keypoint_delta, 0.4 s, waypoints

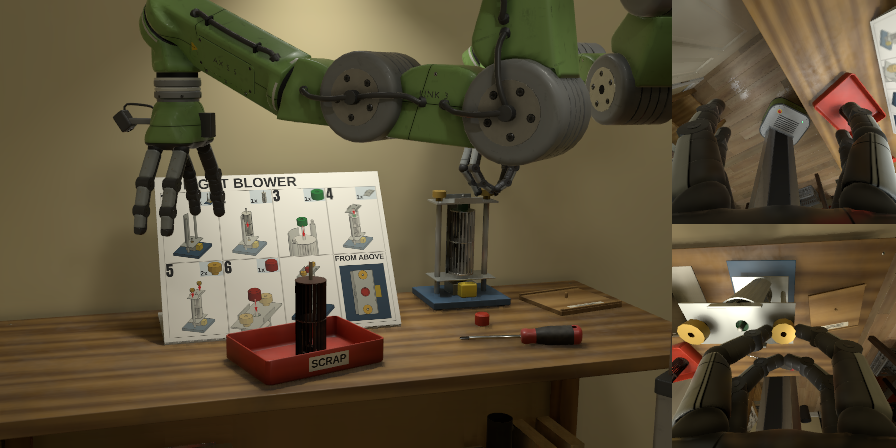R 304 219 1614, 4 99 -14, 97 0 26, 21, tips 19 -18 146, 18 18 146, -18 6 142, -18 -7 142. L -201 182 1074, 0 100 0, 30 0 96, 126, tips 18 74 147, 18 -74 147, -18 -74 147, -18 74 147. Base. Camera 1298, 0 18 98, 100 0 0

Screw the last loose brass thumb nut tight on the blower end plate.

R500500500491500529453500481t500531484i500458475m500473482r500528483 L500500500
